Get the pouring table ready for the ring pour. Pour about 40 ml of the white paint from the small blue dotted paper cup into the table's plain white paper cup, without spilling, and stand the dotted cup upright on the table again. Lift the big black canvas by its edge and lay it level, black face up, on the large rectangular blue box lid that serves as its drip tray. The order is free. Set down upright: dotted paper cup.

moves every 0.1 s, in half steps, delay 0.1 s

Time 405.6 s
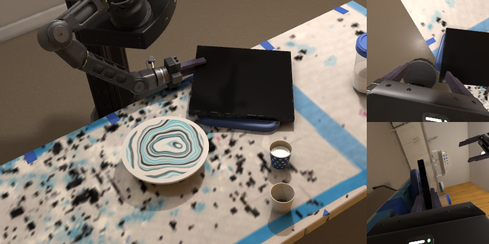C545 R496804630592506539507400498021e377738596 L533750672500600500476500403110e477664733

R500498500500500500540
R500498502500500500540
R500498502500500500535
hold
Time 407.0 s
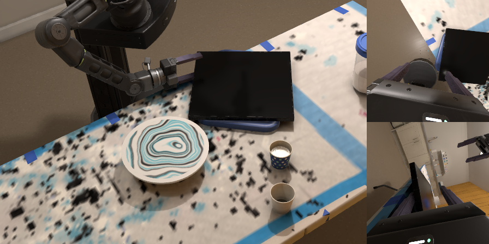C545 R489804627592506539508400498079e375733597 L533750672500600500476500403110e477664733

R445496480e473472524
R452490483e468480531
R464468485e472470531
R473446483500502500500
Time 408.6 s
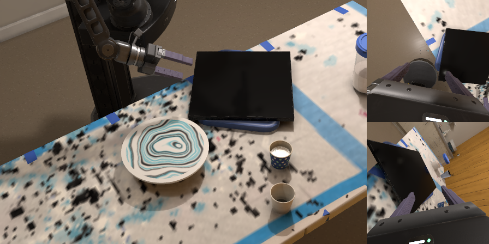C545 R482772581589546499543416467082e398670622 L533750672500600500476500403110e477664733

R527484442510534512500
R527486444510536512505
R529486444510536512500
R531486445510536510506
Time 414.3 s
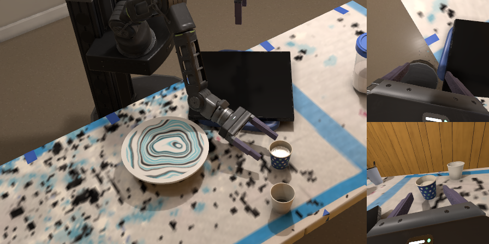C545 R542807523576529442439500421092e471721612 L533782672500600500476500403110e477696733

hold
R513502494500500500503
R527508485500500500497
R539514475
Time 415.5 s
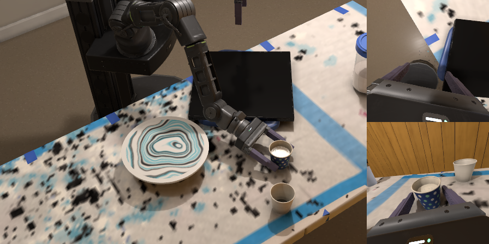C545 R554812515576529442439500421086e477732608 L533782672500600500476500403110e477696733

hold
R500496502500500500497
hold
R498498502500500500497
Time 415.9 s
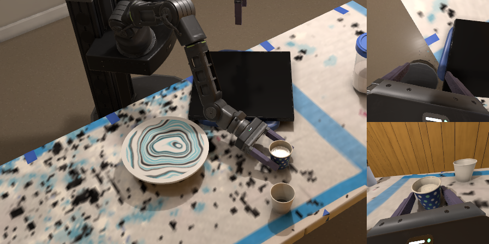C545 R554812514576529442439500421080e477732608 L533782672500600500476500403110e477697733

hold
R498498502500500500497
R500496502
R500496502500500500497
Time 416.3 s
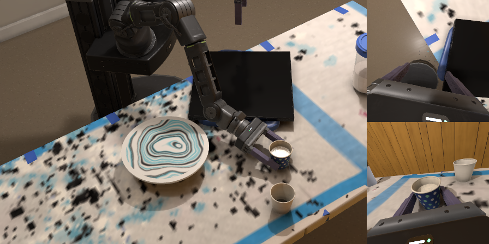C545 R554812514576529442439500421074e476732608 L533782672500600500476500403110e477697733

hold
R500498502500500500497
hold
R498498502500500500497
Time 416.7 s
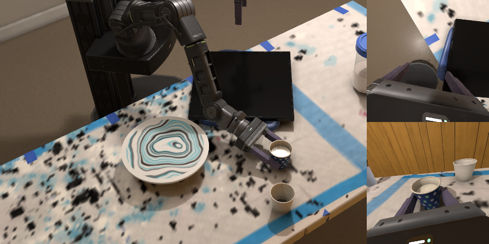C545 R554812514576529442439500421068e476732608 L533782672500600500476500403110e477697733

hold
R498496502498500500497
hold
R500496502500500500497
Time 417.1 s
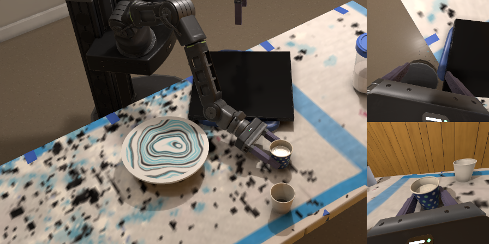C545 R554812514576529442439500421062e477732608 L533782672500600500476500403110e477697733

hold
hold
R499496504500500500497
hold
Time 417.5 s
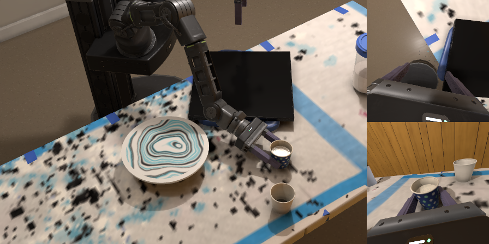C545 R554812514576530442439500421059e476732608 L533782672500600500476500403110e477697733

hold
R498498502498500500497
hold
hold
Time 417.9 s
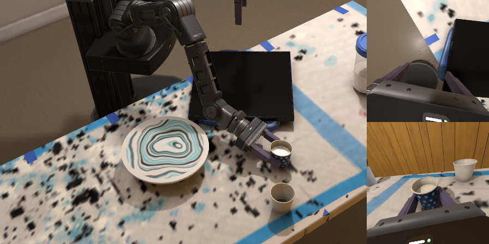C545 R554812515576529442439499421057e477732608 L533782672500600500476500403110e477696733

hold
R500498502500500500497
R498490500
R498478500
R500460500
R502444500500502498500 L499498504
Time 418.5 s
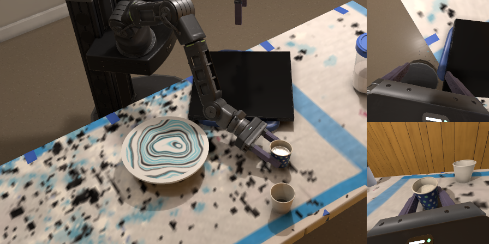C545 R554809514576529442439500421055e475729609 L533782672500600500476500403110e477697733

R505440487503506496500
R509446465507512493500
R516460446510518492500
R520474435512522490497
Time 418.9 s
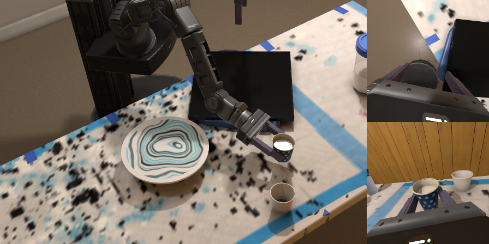C545 R556798509573529438434505425060e473727609 L533782672500600500476500403110e477697733

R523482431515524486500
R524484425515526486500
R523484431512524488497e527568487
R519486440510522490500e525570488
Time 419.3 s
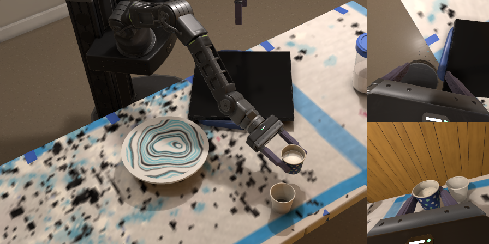C545 R561795492563530429423519439064e477739605 L533782672500600500476500403110e477697733

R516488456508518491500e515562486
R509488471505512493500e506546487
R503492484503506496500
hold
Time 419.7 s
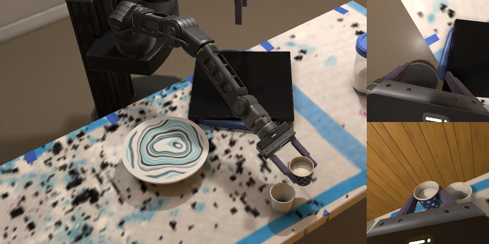C545 R564793483557531424418526449061e478748602 L533782672500600500476500403110e477697733

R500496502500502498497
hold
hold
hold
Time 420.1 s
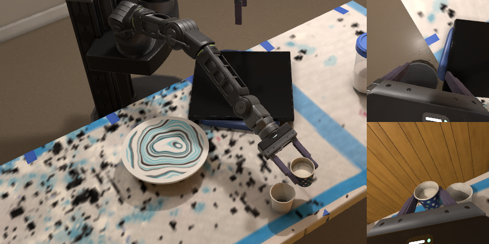C545 R564793483556531423417527451060e479748602 L533782672500600500476500403110e477697733

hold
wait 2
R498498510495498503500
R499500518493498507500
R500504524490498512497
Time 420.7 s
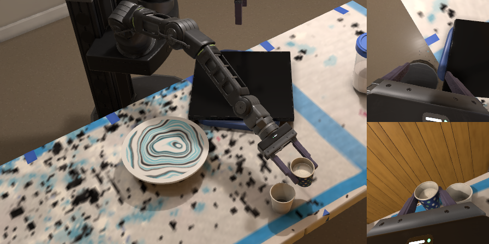C545 R564793484556530423417525449059e480747604 L533782672500600500476500403110e477697733

R498508530487496516496
R498514534485496517508
R498516534484496519500
R501522529487498516508
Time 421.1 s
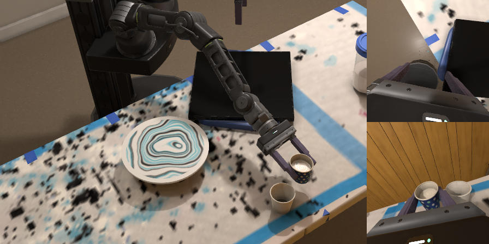C545 R564796490555530422417509445058e489748615 L533782672500600500476500403110e477697733

R498528520490498510500
R500530512
R501528506
R497526504
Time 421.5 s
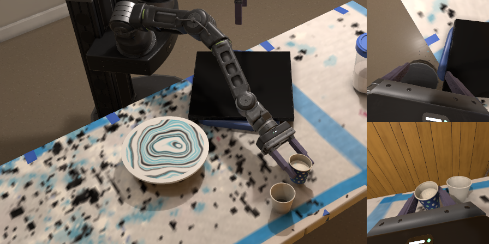C545 R565803494554529421417500444058e495757621 L533782672500600500476500403110e477697733

R497522504498500500520
R497512504
R500502502
hold
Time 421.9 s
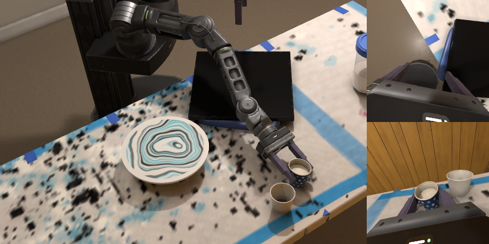C545 R564807494554529421418500443058e496763623 L533782672500600500476500403110e477697733

hold
hold
hold
hold
R496506501500496500500e501516496
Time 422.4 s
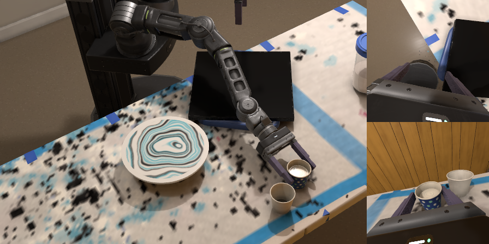C545 R564807494554529421417500444078e496763623 L533782672500600500476500403110e477697733

R496516499500492500500e499528494
R494522497500492500500e496546497
R496518499500492500500e498560500
R500510502500494500500e496540501
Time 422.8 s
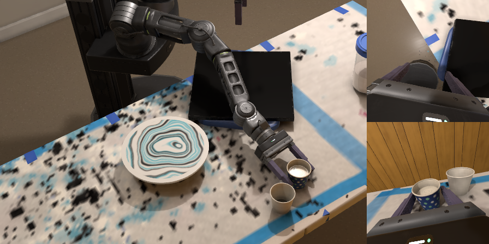C545 R564811493558529424420500440078e496772622 L533782672500600500476500403110e477696733

hold
hold
R498496502500500500497
R498496502500500500496
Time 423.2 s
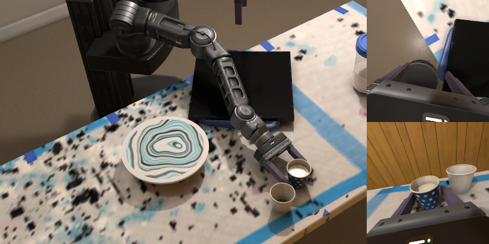C545 R564812493559530425421500438078e495774622 L533782672500600500476500403110e477696733

R500496502498500500508
hold
R498496502500500500497
hold
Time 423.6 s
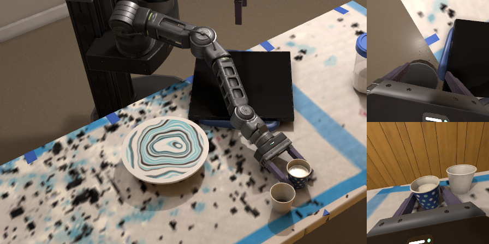C545 R564812493559529425421500438076e495774622 L533782672500600500476500403110e477696733

hold
hold
hold
R500496502500500500497
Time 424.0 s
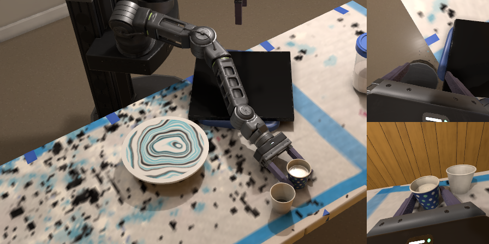C545 R564812493559529425421500438071e495774622 L533782672500600500476500403110e477696733

hold
R498498502500500500497
hold
R498496502500500500497
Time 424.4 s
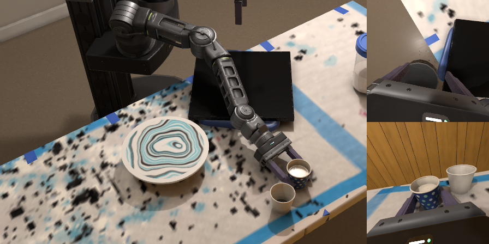C545 R564812493559530425422500438065e495774622 L533782672500600500476500403110e477696733

hold
R500496502498500498497
hold
R499496504500500500500
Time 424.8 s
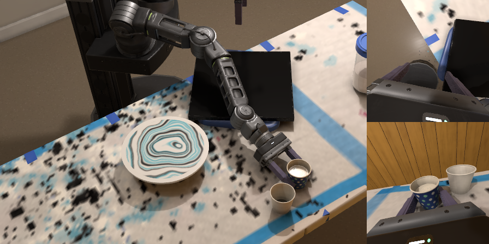C545 R564812493559529425421500438061e495774622 L533782672500600500476500403110e477696733

R497496504500500500497
hold
hold
R500498502500500500497
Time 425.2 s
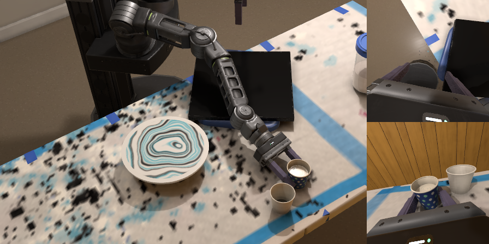C545 R564812493559529425421500438057e495774622 L533782672500600500476500403110e477696733

hold
R500496502
R499486504
R499472504500500500497
R500454502
R500444500500500498500
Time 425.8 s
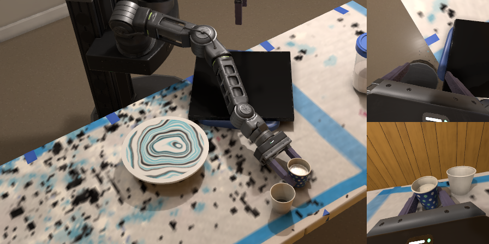C545 R564809493559529425421500438056e496770623 L533782672500600500476500403110e477696733

R498442491505502495500
R495444483510506490500
R495456475515508484500e482466468
R495470471518510481497
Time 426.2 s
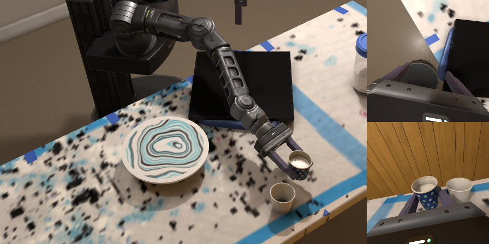C545 R564797490559530425420508441055e494761619 L533782672500600500476500403110e477696733

R497478473515510483496
R498478479511508486508
R496486487508504489500
R498490491505502493508
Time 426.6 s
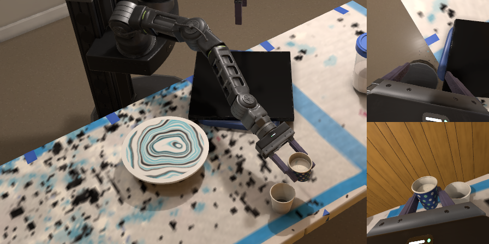C545 R563793484558530424418524448054e489758612 L533782672500600500476500403110e477697733

R497494495503502496508
hold
hold
hold
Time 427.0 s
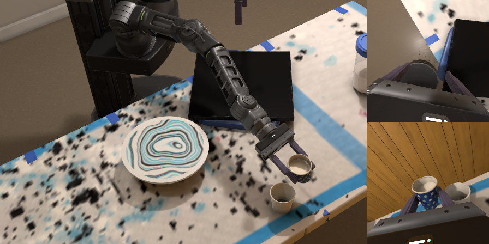C545 R563793483557531424418527449054e488757611 L533782672500600500476500403110e477697733

hold
hold
hold
hold
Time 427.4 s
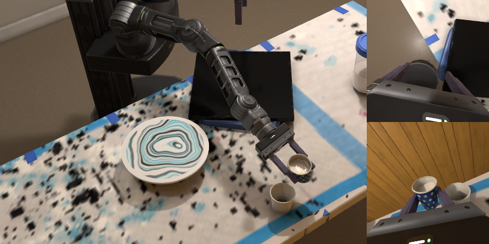C545 R563793483557531424418527449053e488757611 L533782672500600500476500403110e477697733

hold
hold
hold
hold
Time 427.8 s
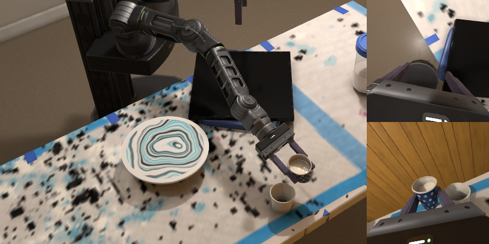C545 R563793483557531424418527449053e488757611 L533782672500600500476500403110e477697733

hold
hold
hold
hold
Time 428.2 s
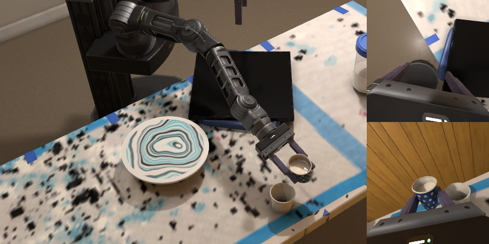C545 R563793483557531424418527449053e488757611 L533782672500600500476500403110e477697733

hold
hold
hold
hold
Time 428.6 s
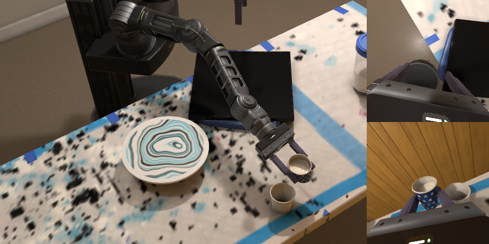C545 R563793483557531424418527449053e488757611 L533782672500600500476500403110e477697733

hold
hold
hold
hold
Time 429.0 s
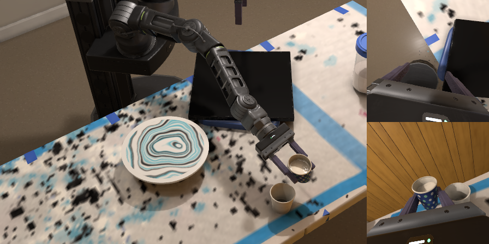C545 R563793483557531424418527449053e488757611 L533782672500600500476500403110e477697733

hold
hold
hold
hold
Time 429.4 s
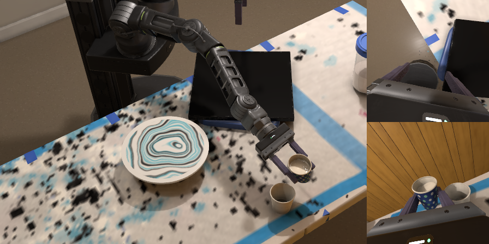C545 R563793483557531424418527449053e488757611 L533782672500600500476500403110e477697733

hold
hold
R496494501503500496500
R492492497506500491500
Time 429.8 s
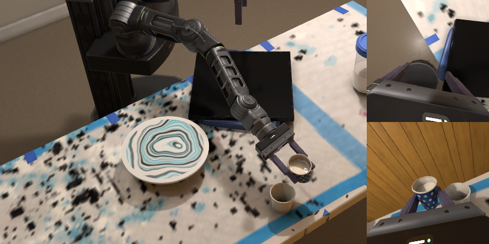C545 R563793483557531424418527449053e488757611 L533782672500600500476500403110e477697733

R487490492511500486500
R484488489515500483500
R483486491516498481500
R481488490516500479500
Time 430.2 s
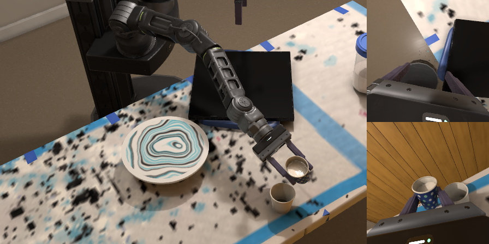C545 R561791481561531427422541452053e485755607 L533782672500600500476500403110e477697733

R487488494516500481500
R492490497515500483500
R496492501513500482500
R497492504513500482500
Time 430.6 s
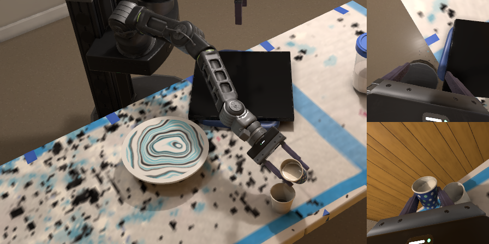C545 R558790479566530431429557458053e482754604 L533782672500600500476500403110e477697733

R499494504513500484500
R500494502513500484500
R500494502511500484500
R500494502511500486500
